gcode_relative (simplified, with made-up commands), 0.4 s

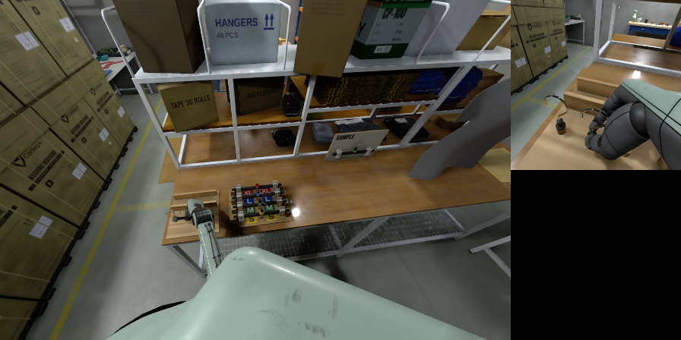R 554 -345 45, 44 24 -87, 47 -88 0, 0, tips 19 41 148, 22 66 150, 8 53 85, -13 49 75. Base. Head -69 49. Camera 58 -73 911, 24 -61 -75, -93 -36 0

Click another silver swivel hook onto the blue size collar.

G91 G1 X0.0 Y1.1 Z40.8
M100 (middle) 0.1 0.1 -3.8
M100 (ring) 0.0 1.0 -2.6
